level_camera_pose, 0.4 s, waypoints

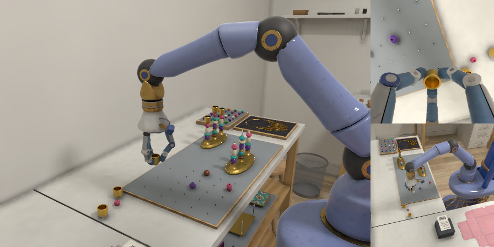R -90 387 801, 1 100 0, -100 1 -8, 22, tips 0 -19 146, 16 10 146, -16 9 146. Base. Camera 1330, 0 33 94, 100 0 0
R477597450501600500400501492022t500500500i500500500m500500500 B500500500

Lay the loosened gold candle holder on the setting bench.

R463608440500600500401500513008t500509496i487493494m512494494
